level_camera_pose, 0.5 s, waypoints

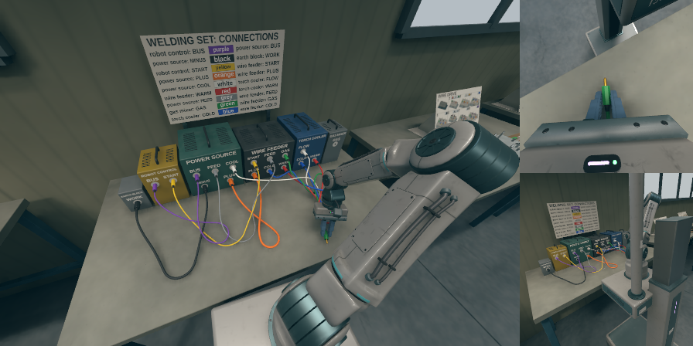R 256 662 382, -2 93 -37, -100 0 7, 15. Base. Camera 681, 0 67 74, 100 0 0
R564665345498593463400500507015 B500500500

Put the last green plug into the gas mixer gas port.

R566659347495592462401500514000
